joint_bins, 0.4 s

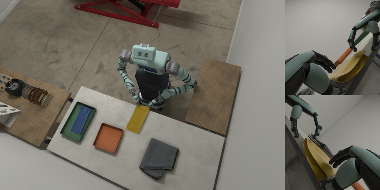R joints 8 25 -36 129 10 -34 24, 416 -15 4, 53 45 -72, 55 46 69, 40, tips 12 13 105, 18 66 105, 3 66 106. L joints 1 47 -30 137 -7 -27 52, 403 118 18, 58 -40 -71, -59 40 -70, 39, tips 12 -14 104, 18 -65 105, 4 -66 105. Torso joints 172. Base. Camera 826 362 1580, -30 -21 -93, -35 93 -10

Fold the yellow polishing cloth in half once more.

130 123 126 126 126 125 128 152 128 125 128 128 131 128 128 131 128 128 128 128 128 128 127 128 124 128 128 128 128 128 128 128 128 128 128 128 128 128
